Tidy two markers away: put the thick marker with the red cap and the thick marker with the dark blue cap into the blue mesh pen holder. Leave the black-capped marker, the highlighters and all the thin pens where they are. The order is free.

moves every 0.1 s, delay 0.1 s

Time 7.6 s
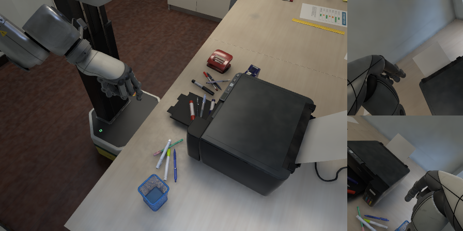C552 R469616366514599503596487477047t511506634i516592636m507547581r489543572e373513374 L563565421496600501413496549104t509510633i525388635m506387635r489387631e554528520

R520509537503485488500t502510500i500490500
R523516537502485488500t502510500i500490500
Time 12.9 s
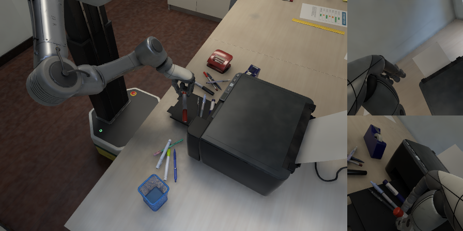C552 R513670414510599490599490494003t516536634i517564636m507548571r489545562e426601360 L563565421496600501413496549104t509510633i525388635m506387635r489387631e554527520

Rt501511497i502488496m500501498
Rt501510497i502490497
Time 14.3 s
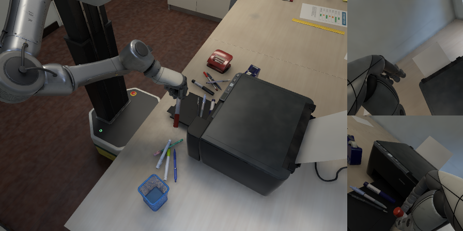C552 R506661402520598503595481476003t516536634i517564636m507548571r489545564e408593355 L563565420496600501413496549104t509510633i525388635m506387635r489387631e554527520

R483480465512512491500t501508498i501492498m500500499r500501499e456478500
R484482464512512491500t501510497i501491497m500501498r500501498e459480503
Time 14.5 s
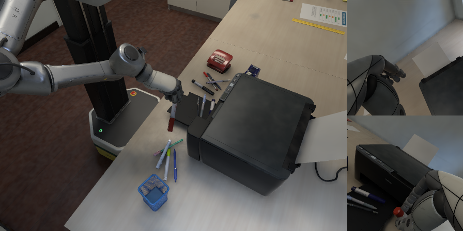C552 R503657394527596510591478465003t516536634i517564636m507548571r489545564e397588354 L563565420496600501413496549104t509510633i525388635m506387635r489387631e554527520

R485483462512512491500t502511497i502489497m500501497r500501498e463481505
R485485461511512490500i502488496r500501498e466483506
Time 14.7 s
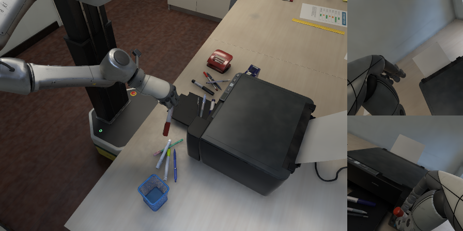C552 R500652385534593516586476455003t516537634i517564636m507548570r489546562e388583355 L563565421496600501413496549104t509510633i525388635m506387635r489387631e554527520

R486486460511512490500t502511497e469489508
R487488460512512491500
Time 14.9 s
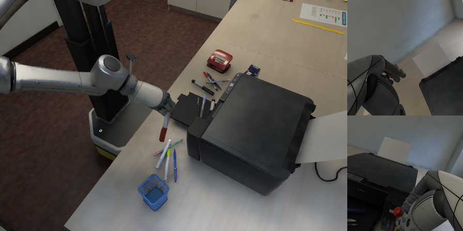C552 R497649376543588520580474446003t516537634i517564636m507549568r489546561e380579356 L563565420496600501413496549104t509510633i525388635m506387635r489387631e554527520

R488489460512512491500m500500499r500500499
R489491460511512491500
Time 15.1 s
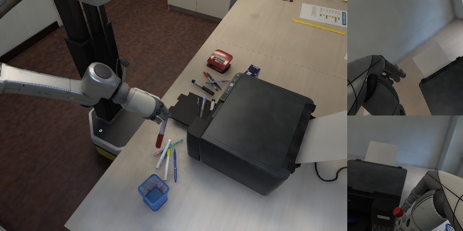C552 R494646365552582525571475434003t516536634i517563636m507549568r489547561e370577359 L563565420496600501413496549104t509510633i525388635m506387635r489387631e554527520

R490492460511512491500
R491494459512512490500e479531517
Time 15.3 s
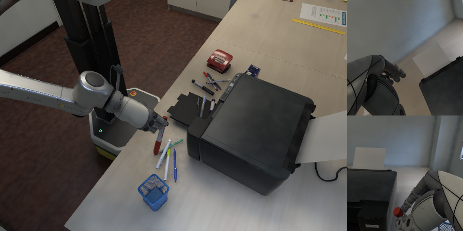C552 R492644358557577527565477428003t516536634i517563636m507549568r489547560e368578360 L563565420496600501413496549104t509510633i525388635m506387635r489387631e554527520

R491495458512513490500e483537518
R492495458511513491500e489534516
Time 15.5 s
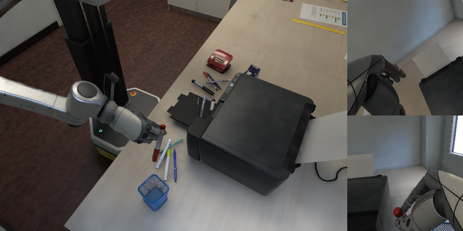C552 R491643348565570529557480420003t516536634i517563636m507549568r489547560e363583364 L563565421496600501413496549104t509510633i525388635m506387635r489387631e554527520

R494496459511512491500e496530512
R496498460511512491500e502530510
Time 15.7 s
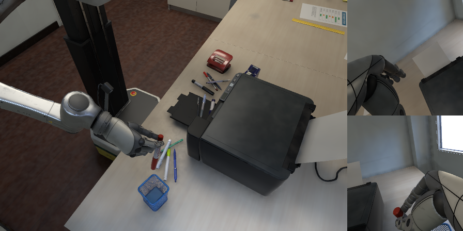C552 R489641336574561529546485413003t516536634i517563636m507549568r489547560e359593368 L563565420496600501413496549104t509510633i525388635m506387635r489387631e554527520

R496501461511513491500e506528508
R497503466510511492500e509525506
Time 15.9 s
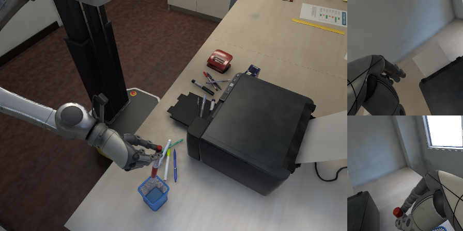C552 R488642326580554527537491408003t516536634i517563636m507549568r489547560e360598370 L563565420496600501413496549104t509510633i525388635m506387635r489387631e554527520

R499505473508509493500e511522504
R500504486504506496500e508514502
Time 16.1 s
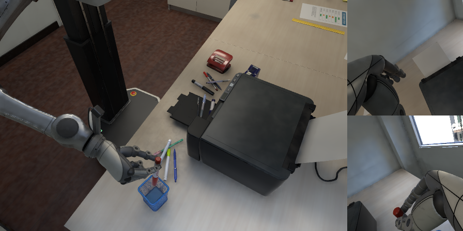C552 R488642321583549526532495405003t516536634i517563636m507549568r489547560e361601371 L563565420496600501413496549104t509510633i525388635m506387635r489387631e554527520

Rt502510497i501491497e504506501
Rt502509498i501492498
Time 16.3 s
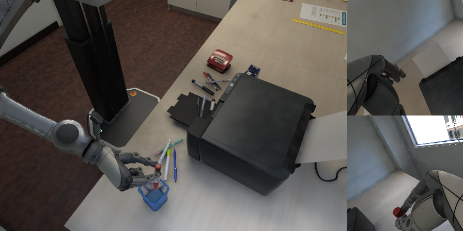C552 R488644318585546524529496404003t516536634i517563636m507549568r489547560e362604372 L563566420496600501413496549104t509510633i525388635m506387635r489387631e554527520

Rt502505499i501496499m500500501r500500501
Rm500499502r500499502
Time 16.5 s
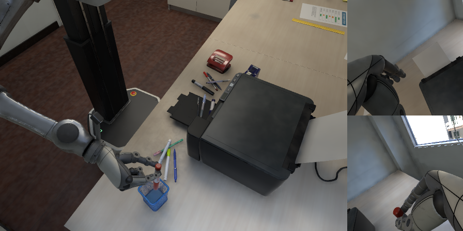C552 R488643318585546524529496404004t516536634i517564636m507549568r489547560e362604372 L563565421496600501413496549104t509510633i525388635m506387635r489387631e554527520

Ri501495498m500499503r500499503
R501498501m500499503
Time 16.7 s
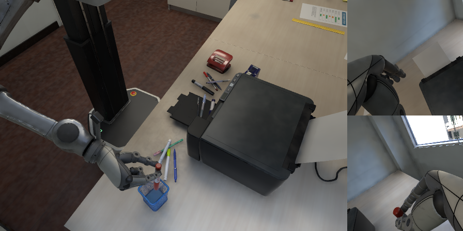C552 R488643318585546523529496404004t516536634i517564636m507548569r489546562e362604372 L563565421496600501413496549104t509510633i525388635m506387635r489387631e554527520

hold
R500498502
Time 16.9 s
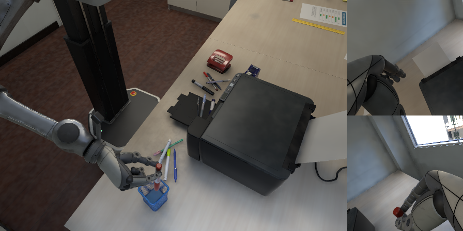C552 R488643318585546523528496404003t516536634i517564636m507547571r489546563e362604372 L563565420496600501413496549104t509510633i525388635m506387635r489387631e554527520

hold
hold
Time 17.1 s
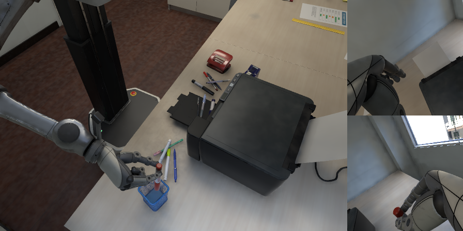C552 R488643318585547523528496404003t516536634i517564636m507547571r489546563e362604372 L563565420496600501413496549104t509510633i525388635m506387635r489387631e554527520

hold
R501509502500500501500
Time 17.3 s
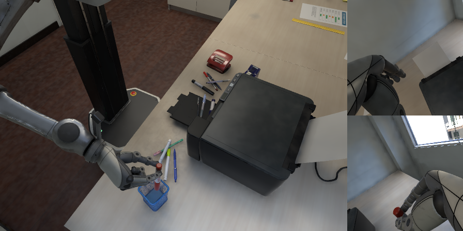C552 R488643318585547523528496404003t516536634i517564636m507547571r489546563e362604372 L563565420496600501413496549104t509510633i525388635m506387635r489387631e554527520

R502521503500500502500
R502528503499500502500
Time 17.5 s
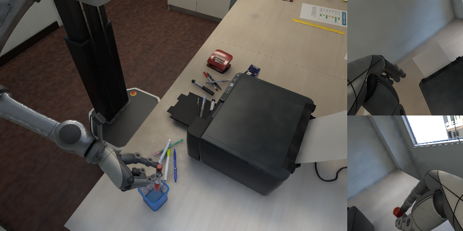C552 R489648319585548524529496404003t516536634i517564636m507547571r489546563e364607372 L563565421496600501413496549104t509510633i525388635m506387635r489387631e554527520

R501531502499500503500
R499534502499500503500t502506499i500494499r500499501
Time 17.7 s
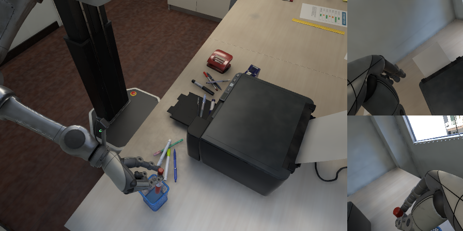C552 R489655319584550523529496404003t516536634i517564636m507547571r489546563e366612374 L563565420496600501413496549104t509510633i525388635m506387635r489387631e554527520

R499534502t502507498i500493498
R499530502t502506498i501494498
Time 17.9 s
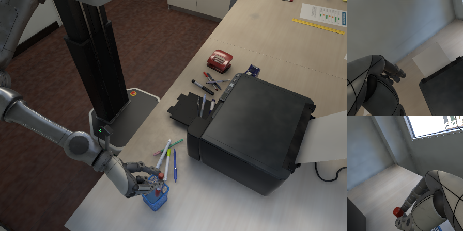C552 R489661319583551523529496404003t516537634i517565636m507547571r489545564e367614375 L563565420496600501413496549104t509510633i525388635m506387635r489387631e554527520

R499526502t502507498i501493498r500501499
R499520501t502508498i501492498m500501499r500501498
